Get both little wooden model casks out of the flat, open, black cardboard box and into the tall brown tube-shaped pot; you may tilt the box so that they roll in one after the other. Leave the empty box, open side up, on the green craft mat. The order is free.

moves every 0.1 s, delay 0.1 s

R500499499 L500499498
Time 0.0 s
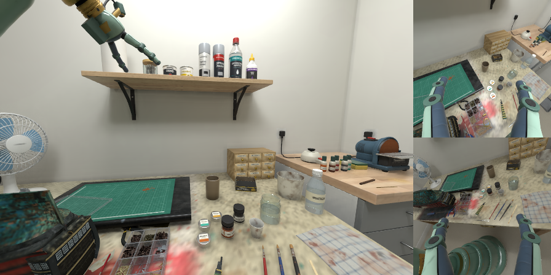C506 R560499274454557568589532533083t500451596i500549597e590519201 L462468333534556576592498460083t500550596i500451597e409492287 E536507

L500499499
L500500500500500499500
L500502502499500498500
R500500498 L500504504497500497500
L500505507496499496500e501506502
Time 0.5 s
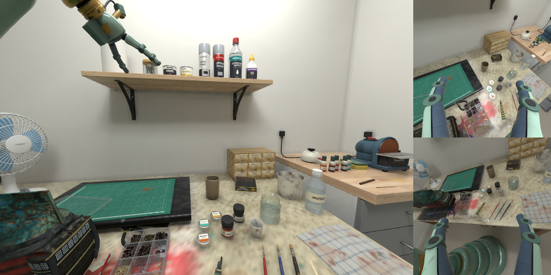C506 R560499274454557568589532533083t500451596i500549597e590519201 L462469334535556575592497460083t500550596i500451597e408493287 E536507

L501507509496499495500e504507504
L501510511495499494500e504508503
L502513513494500492500e504509502
L503515515493500491500e506510504
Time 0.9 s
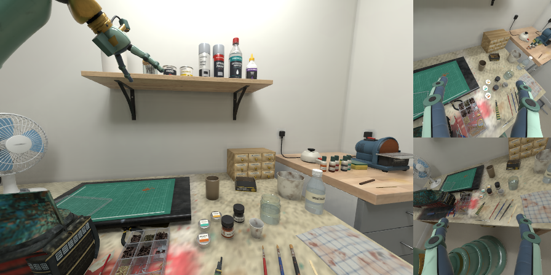C506 R560499274454557568589532533083t500451596i500549597e590519201 L462473338538558572591487462083t500550596i500451597e410496288 E536507

L505517517492499491500e506510505
L507520519491499491500e507511506
L510523520491499490500e509512507
L513526520491499490500e511513507
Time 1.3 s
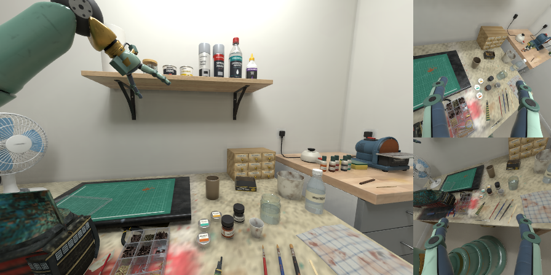C508 R560501273454557569589532533083t500450596i500549597e591521200 L465483346546561565589470465083t500550596i500451597e413502290 E536507

L516530520490500490500e513515508
L520532520489500491500e514513510
L524534519489500492500e515512511
L529536517489500492500e518512512
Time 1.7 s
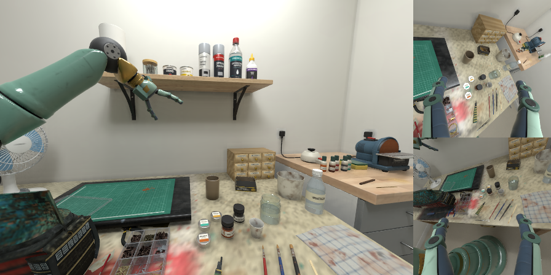C506 R560499274454557568589532533083t500450596i500549597e590519201 L472494356555563556583453472083t500550596i500451597e418506293 E536507

L533537515490501493500e520511513
L537538513491502495500
L540538511491502497500
L542538508492502499500e525505516
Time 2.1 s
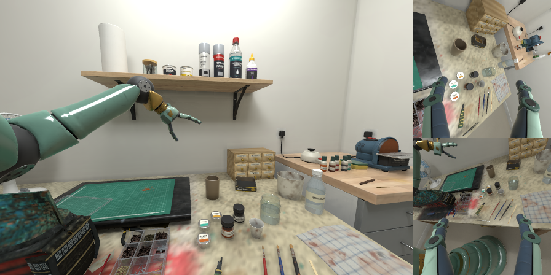C506 R560499274454557568589532533083t500450596i500549597e590519201 L486510363562565545578441479083t500550596i500451597e426511298 E536507

L543537505493503500500e524502516
L542535503494503502500e526500516
L541533501496503504500e527499516
L539531500498503505500e527496515
